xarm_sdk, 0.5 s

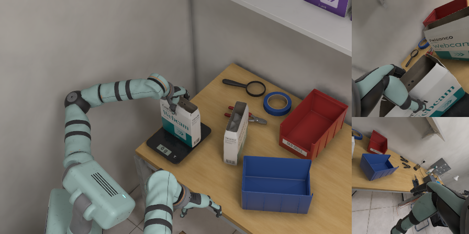R 465 41 331, 0 0 -100, 100 0 0, 81, tips 13 -10 103, 18 89 104, 3 89 105. L 434 588 180, 0 -1 -100, -71 -70 1, 49, tips 12 -3 105, 18 -64 105, 4 -65 105. Camera 445 -734 1674, -2 65 -76, 100 -6 -7
right.set_servo_cartesian([465.4, 41.2, 331.0, -179.8, 0.1, 90.1])
right.set_gripper_position(850)
right.move_thumb(12.6, -10.2, 103.3)
right.move_index(17.8, 89.0, 104.3)
right.move_middle(3.4, 89.4, 105.3)
left.set_servo_cartesian([433.6, 587.7, 180.3, 179.6, -0.1, -45.2])
left.set_gripper_position(515)
left.move_thumb(12.4, -2.9, 105.0)
left.move_index(17.8, -64.0, 105.2)
left.move_middle(4.0, -64.7, 104.9)

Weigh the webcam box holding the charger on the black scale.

right.set_servo_cartesian([465.2, 40.8, 331.2, -179.9, 0.0, 90.1])
left.set_servo_cartesian([433.6, 586.5, 178.1, 179.6, -0.1, -45.2])
left.set_gripper_position(572)
left.move_thumb(12.2, 0.4, 104.8)
left.move_index(18.0, -66.4, 105.3)
left.move_middle(4.0, -67.1, 105.0)
